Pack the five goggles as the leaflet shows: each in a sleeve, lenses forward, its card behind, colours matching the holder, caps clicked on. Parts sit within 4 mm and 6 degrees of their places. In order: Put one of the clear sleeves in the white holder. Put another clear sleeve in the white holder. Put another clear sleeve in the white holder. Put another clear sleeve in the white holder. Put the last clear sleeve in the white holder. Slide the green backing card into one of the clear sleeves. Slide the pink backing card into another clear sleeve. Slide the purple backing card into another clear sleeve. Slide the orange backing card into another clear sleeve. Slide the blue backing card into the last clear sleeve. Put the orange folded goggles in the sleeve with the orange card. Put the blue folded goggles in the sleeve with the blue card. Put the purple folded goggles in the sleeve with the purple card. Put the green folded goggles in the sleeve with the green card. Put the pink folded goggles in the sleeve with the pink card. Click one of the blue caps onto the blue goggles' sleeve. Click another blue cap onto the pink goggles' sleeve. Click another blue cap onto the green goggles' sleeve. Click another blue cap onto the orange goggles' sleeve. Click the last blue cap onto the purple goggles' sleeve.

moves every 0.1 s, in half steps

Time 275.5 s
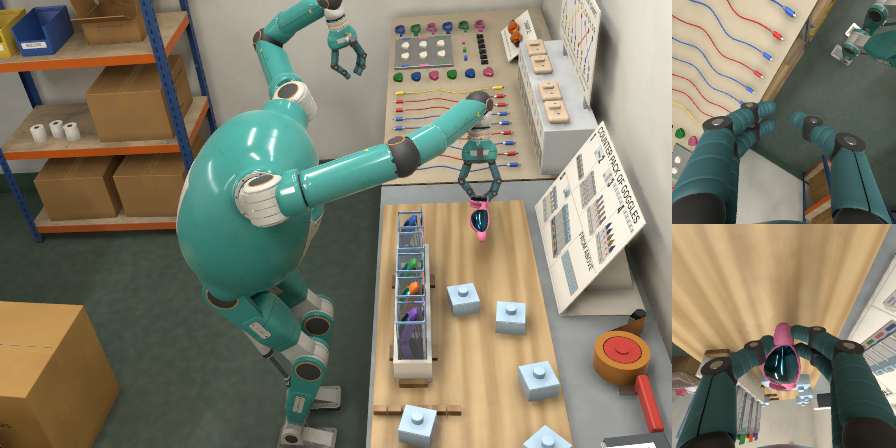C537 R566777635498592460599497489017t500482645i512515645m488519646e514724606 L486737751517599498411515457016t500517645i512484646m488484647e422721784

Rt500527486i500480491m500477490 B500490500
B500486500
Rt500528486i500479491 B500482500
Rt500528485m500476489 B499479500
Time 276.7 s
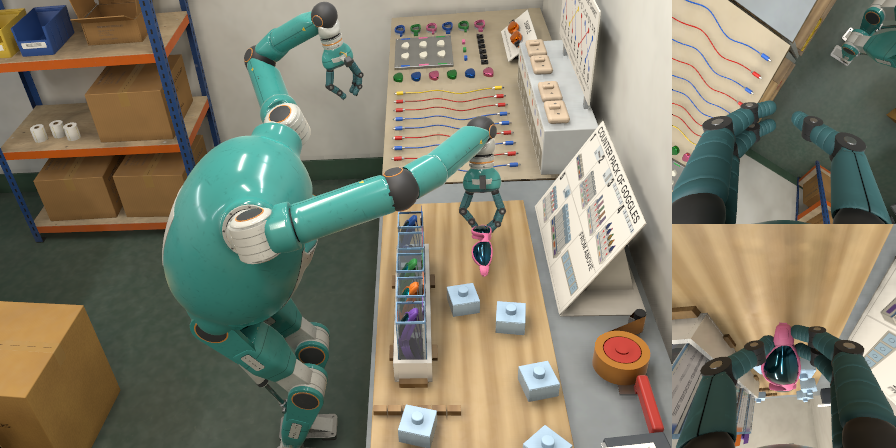C537 R562777601498592460599497489017t500482644i512515646m488518646e510724574 L482737717517599498411515457016t500517645i512484646m488484647e419721752

B499461500
B500461500
B500462500
B499462501
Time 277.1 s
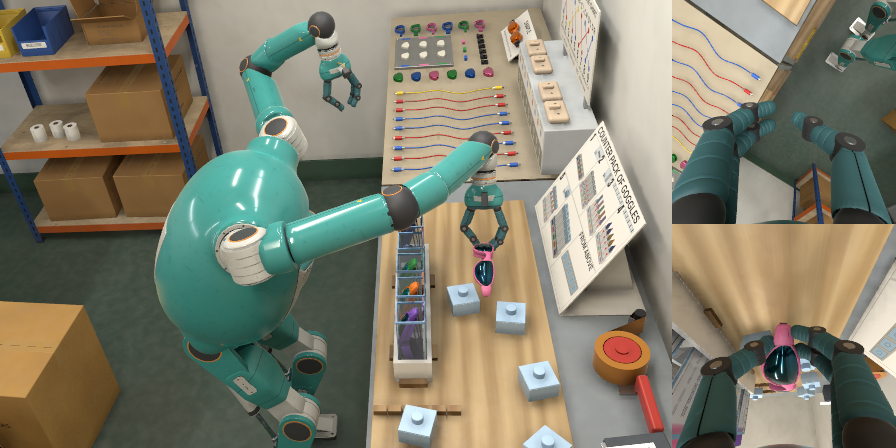C537 R561777584498592460599497489017t500482644i512515646m488518646e509724558 L481737700517599498411515457016t500517645i512484646m488484647e417721735

B499462501
B499462500
B500463500
B500465500
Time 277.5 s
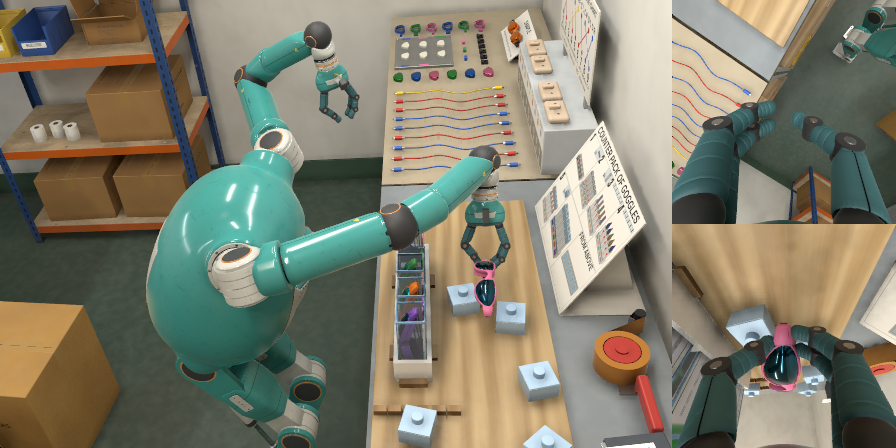C537 R559777568498592460599497489017t500482644i512515646m488518646e507724541 L479737684517599498411515457016t500517645i512484646m488484647e415721719

B499467500
B499470500
B499472500
B500474500
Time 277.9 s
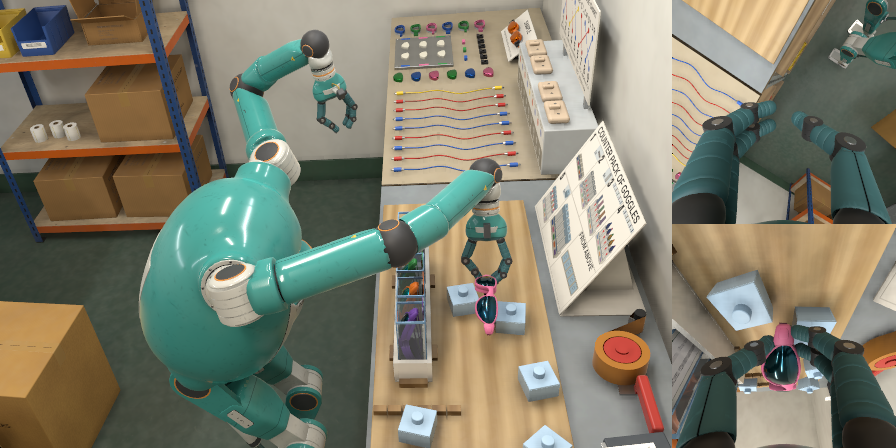C537 R557777555498592460599497489017t500482644i512515646m488518646e505724528 L477737672517599498411515457016t500517645i512484646m488484647e414721705

B500477500
B500480500
B500483500
B500487500
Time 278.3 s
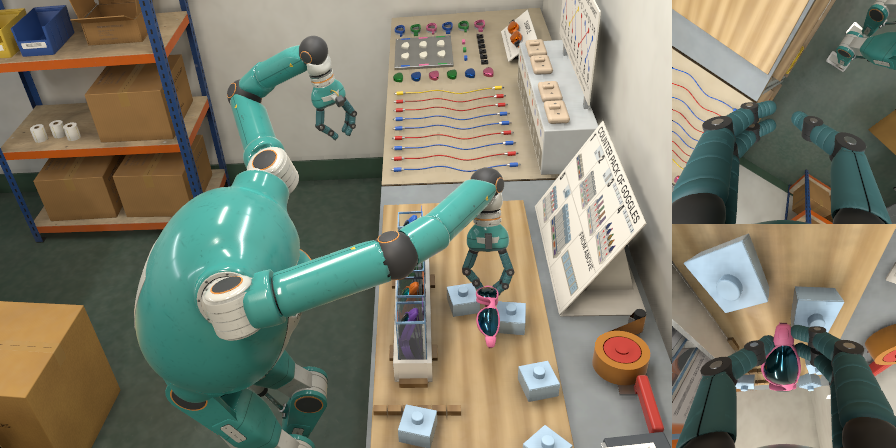C537 R557777547498592460599497489017t500482644i512515646m488518646e505724519 L477737663517599498411515457016t500517645i512484646m488484647e413721696

B499491500
B499494500
hold
hold
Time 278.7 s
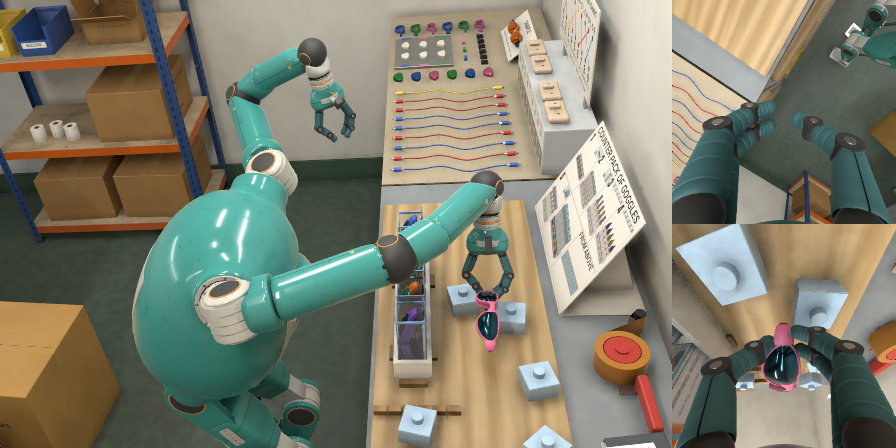C537 R556777545498592460599497489017t500482644i512515646m488518646e504724516 L476737661517599498411515457016t500517645i512484646m488484647e413721694

hold
hold
hold
R491476504500490502500
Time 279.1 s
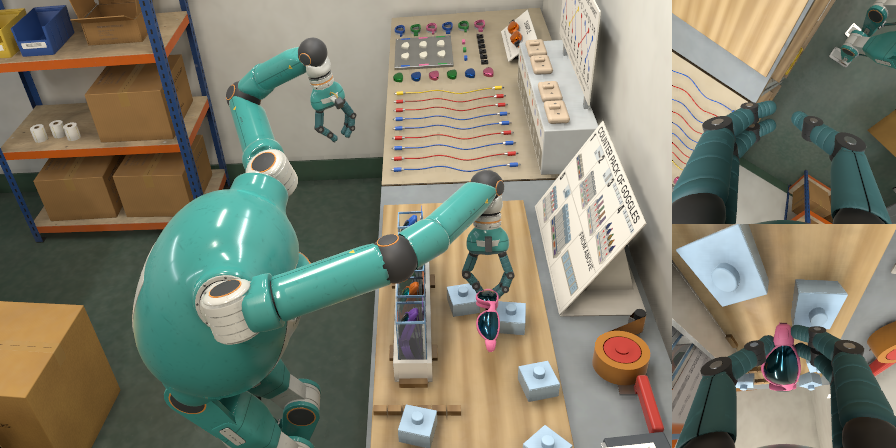C537 R556777545498592460599498490017t500482644i512515646m488518646e504724516 L477737661517599498411515457016t500517645i512484646m488484647e413721694

R480452513501476504500e495460487
R475436516499450506500e489434480
R471436515497424513500e483426473
R472438513493410516500e483436471
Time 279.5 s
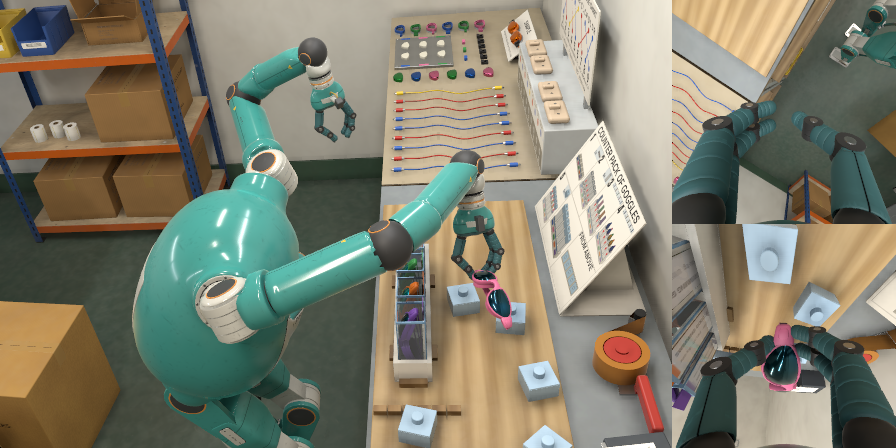C537 R551763548510591461594504534017t500482644i512515646m488518646e502712512 L476737661517598498411515457016t500517645i512484646m488484647e413721694

R474446512490406517500e488454474
R477450514485406516500e486460475
R478448513481406515500e477446483
R476448512477406516500e476446485
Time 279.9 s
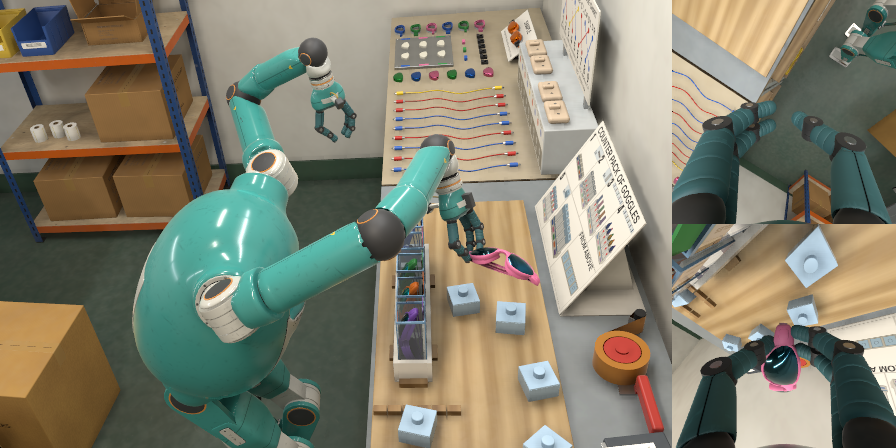C537 R546752551527589463548521585017t500483644i512515646m488518646e498701507 L477737661517599498411515457016t500517645i512484646m488484647e413721694

R474448512473408515500e478456485
R475448514468410514500e478462487
R475450514464410513500
R475448514462410511500
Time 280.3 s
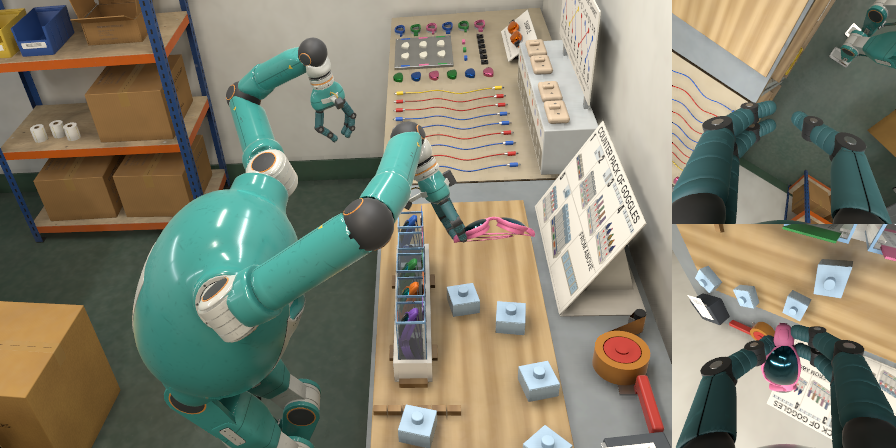C537 R541741555544583466483545587017t500483644i512515646m488518646e494693504 L477737661517599498411515457016t500517645i512484646m488484647e413721694

R475452514458412512500
R474450512453414509500e476464493
R475452514448416508500
R473452515446418506500
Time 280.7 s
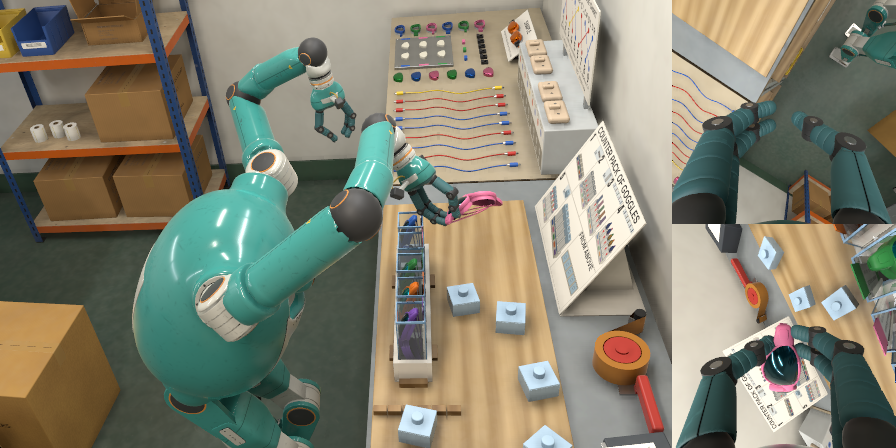C537 R536730558559575470436566538017t500483644i512515646m488518646e489686502 L476737661517599498411515457016t500517645i512484646m488484647e413720694

R473452515442422507500
R473452515439424504500e473468500
R471454517435426505500e471468499
R469454517433428503500t500527487i500478490m500475489e480478501
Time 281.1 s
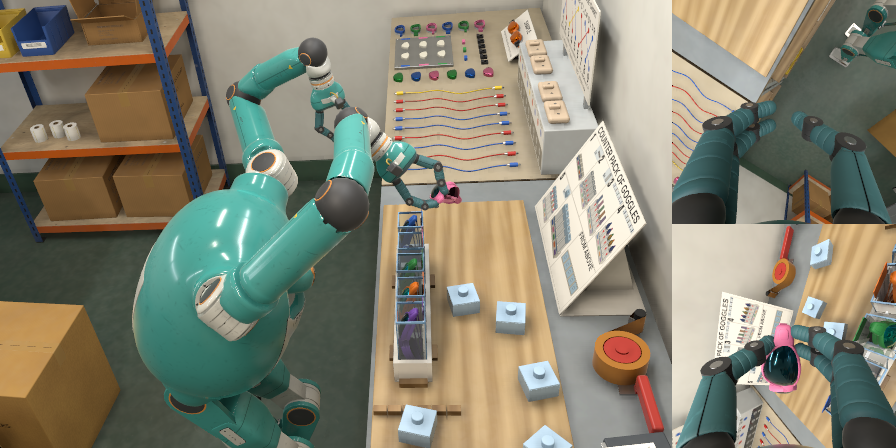C537 R530720561572564475431565467017t500483644i512515646m488518646e484679502 L476737661517599498411515457016t500517645i512484646m488484647e413721694

R469456517430430500500e480480501
R467458518426434499500e474474504
R463460519423438497500e471472507
R458462524425442497500e466470512
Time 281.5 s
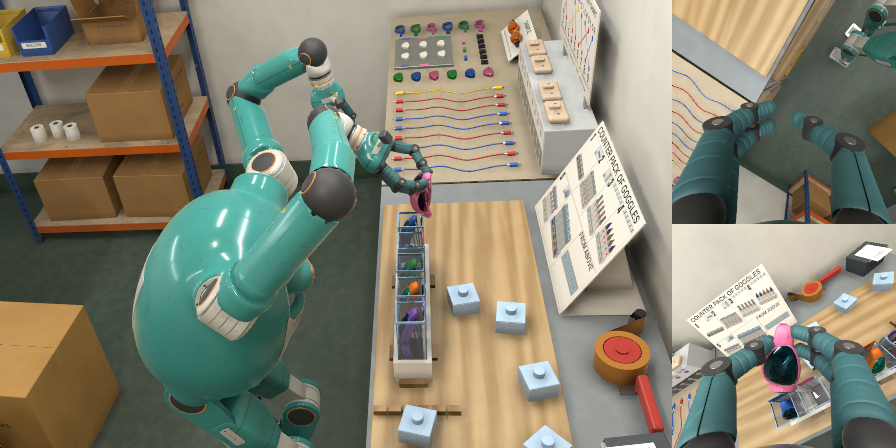C537 R523710566584551481462530412017t500482645i512515646m488518646e479674503 L477737661517599498411515457016t500517645i512484646m488484647e413721694

R455470527427446496500e464470515
R457496527441460495500
R462524523460476497500
R478538513479488499500
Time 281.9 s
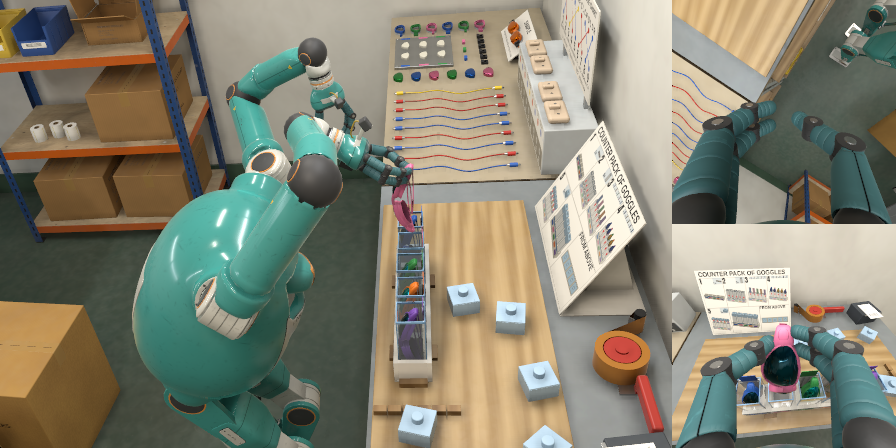C537 R514711571589542486487494401017t500482645i512515646m488518646e473670507 L476737661517599498411515457016t500517645i512484646m488484647e413721694

R491534504
R498520500
hold
hold
hold
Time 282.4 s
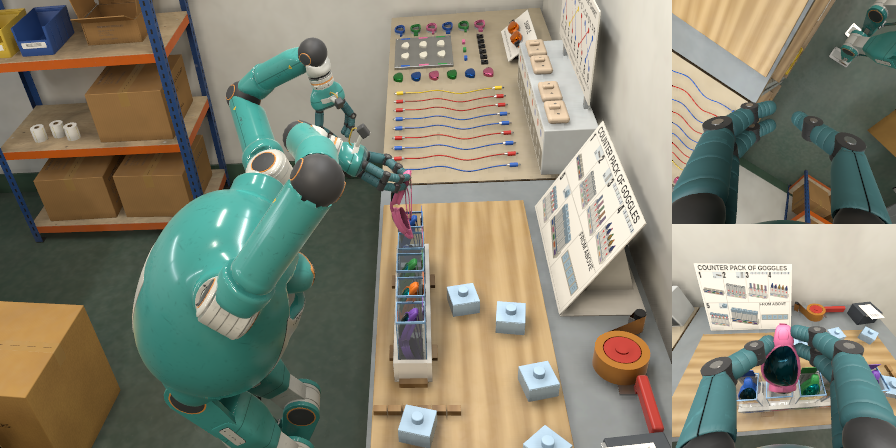C537 R513714572590542486488493401017t500482645i512515646m488518646e474671509 L476737661517599498411515457016t500517645i512484646m488484647e413721694

hold
R504502501506498499500
R505504503510496498500
R504514501507496496500
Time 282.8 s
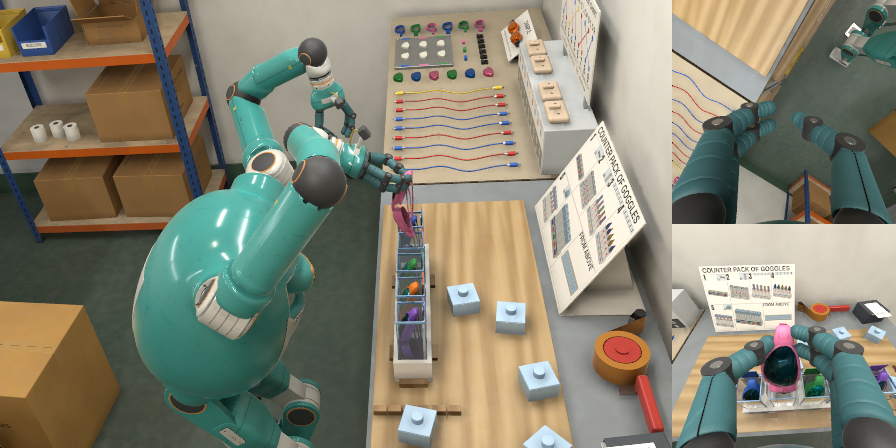C537 R514715572590542490490497401017t500482645i512515646m488518646e475671508 L477737661517599498411515457016t500517645i512484646m488484647e413721694

R504526499
R504542501
R504552501
R504560499
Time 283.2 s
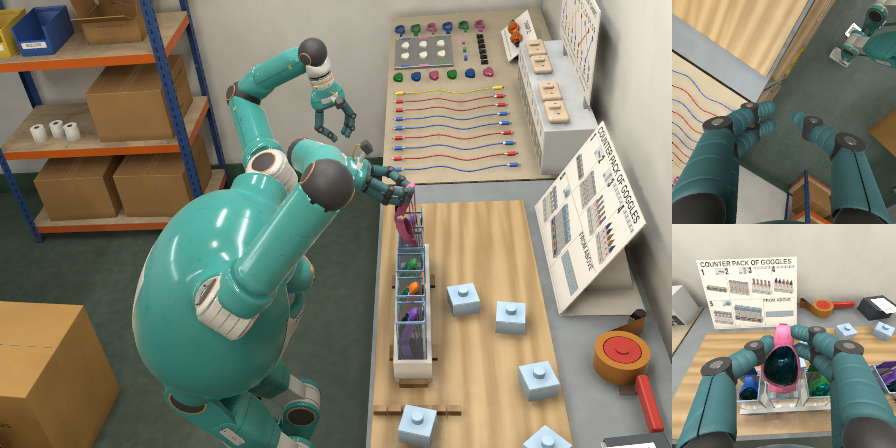C537 R515725572591541490490498401017t500482645i512515646m488518646e478674510 L476737661517599498411515457016t500517645i512484646m488484647e413721694

R506566499502500500500
R506574499504500499500
R504582499503500497500
R500592500505500495500
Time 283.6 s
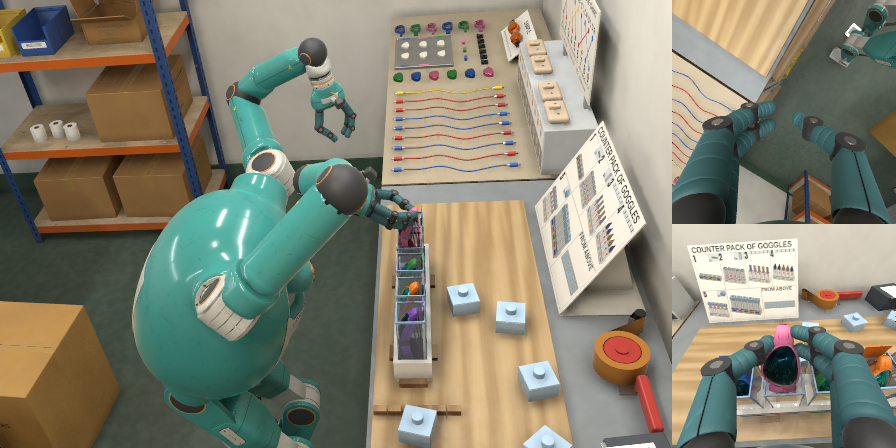C537 R516741572591539491490500401017t500482645i512515646m488518646e484681515 L477737661517599498411515457016t500517645i512484646m488484647e413721694

R496592501504500493500
R494566499503500493500
R498532500
R500512500
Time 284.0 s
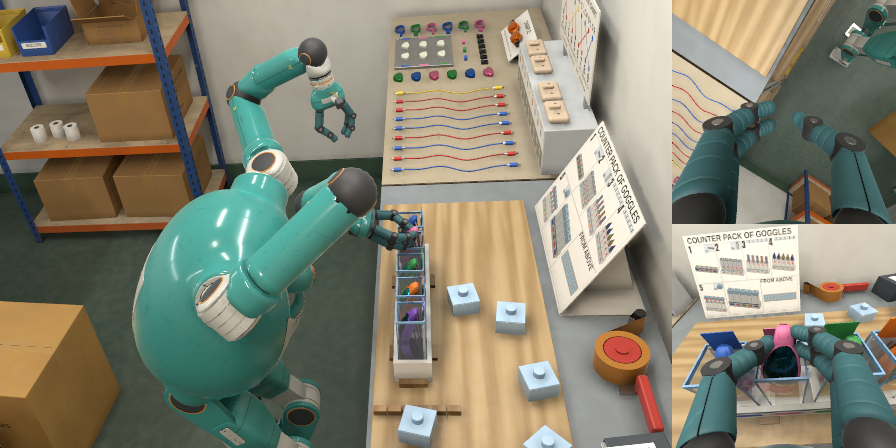C537 R515753572593536492490503401017t500482645i512514646m488518646e488688523 L476737661517599498411515457016t500517645i512484646m488484647e413721694

hold
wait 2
Rt500514494i500489495m500487495
R500498500t500501500i500499500m500499500
Rt500499500i500501500m500501500
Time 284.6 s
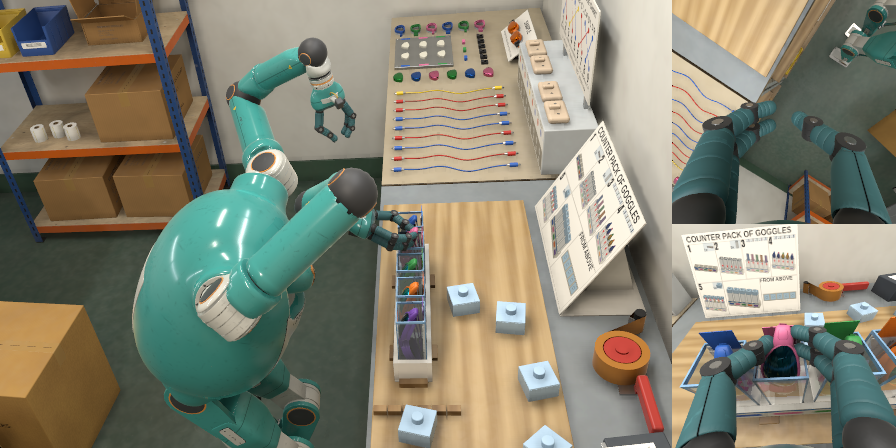C537 R516753572593536492490502401019t500480645i512515646m488519646e488688523 L477737661517599498411515457016t500517645i512484646m488484647e413721694

Rt500498500i500503500m500503500
hold
Rt500499500
Ri500504500
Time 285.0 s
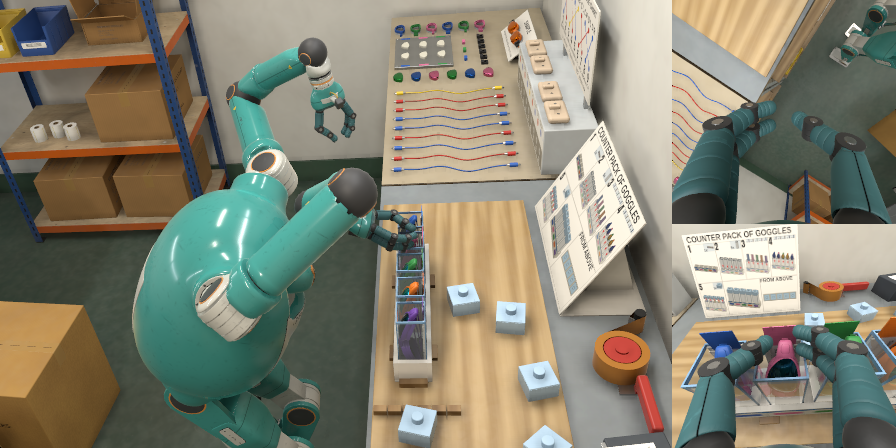C537 R516753572593536492490503401023t500479645i512518646m488521646e488688523 L476737661517599498411515457016t500517645i512484646m488484647e413721694

Rt500498500m500501500
hold
Ri500502501
R498494500t500496501i500504501m500503501
R496486501
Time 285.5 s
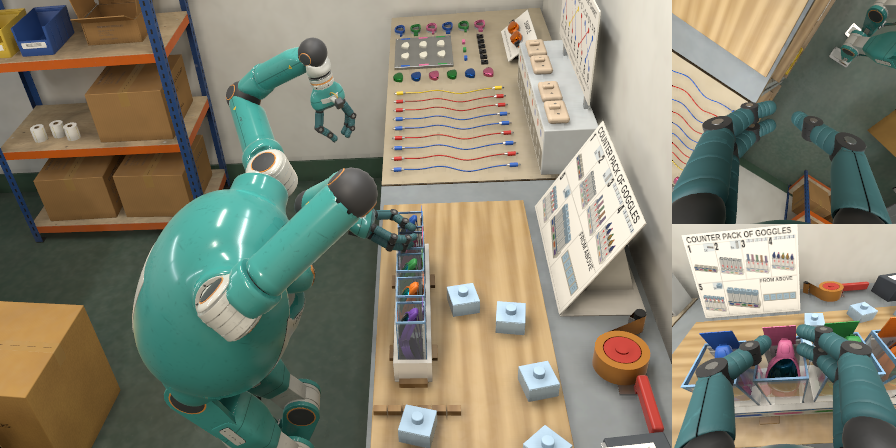C537 R515753572593536492490503401028t500477645i512522646m488522646e488688523 L477737661517599498411515457016t500517645i512484646m488484647e413721694

R496486501t500497500m500503500
R498492500
hold
hold
